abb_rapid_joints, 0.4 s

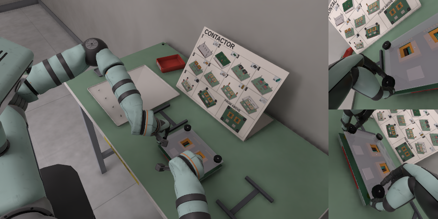R joints 67 66 -55 118 81 -73 59, 512 -156 918, 0 0 -100, 86 51 0, 21, tips 13 16 104, 13 63 105, 5 36 62. L joints 110 32 -96 102 101 -107 161, 505 15 919, 1 -1 -100, -87 -49 0, 13, tips 12 -21 105, 13 -55 105, 6 -38 53. Torso joints 206. Base. Camera 211 -488 1647, 36 61 -70, 86 -51 0
T_ROB_R: MoveAbsJ [67.3,66.5,-55.2,117.8,81.3,-72.8,59.4], vmax, fine, tool0;
T_ROB_R: g_MoveTo 20.9;
T_ROB_R: Set_thumb [12.8,16.0,104.4];
T_ROB_R: Set_index [12.7,62.6,105.0];
T_ROB_R: Set_middle [5.3,36.5,62.0];
T_ROB_L: MoveAbsJ [110.2,31.5,-95.8,102.2,101.4,-106.9,160.7], vmax, fine, tool0;
T_ROB_L: g_MoveTo 12.7;
T_ROB_L: Set_thumb [12.0,-21.3,104.5];
T_ROB_L: Set_index [13.0,-55.4,104.8];
T_ROB_L: Set_middle [5.6,-37.7,53.1];
Set_torso [206.0];
Set_base [0.0,0.0,0.0];

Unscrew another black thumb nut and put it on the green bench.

T_ROB_R: g_MoveTo 21.3;
T_ROB_R: Set_thumb [12.9,15.9,104.4];
T_ROB_R: Set_index [12.7,63.0,104.9];
T_ROB_R: Set_middle [5.3,36.5,62.2];
T_ROB_L: MoveAbsJ [110.4,31.3,-95.9,102.0,102.0,-107.1,161.1], vmax, fine, tool0;
T_ROB_L: g_MoveTo 17.7;
T_ROB_L: Set_thumb [11.5,-17.5,104.7];
T_ROB_L: Set_index [12.7,-59.4,105.0];
T_ROB_L: Set_middle [5.6,-37.8,53.1];
Set_base [0.1,-0.1,0.0];
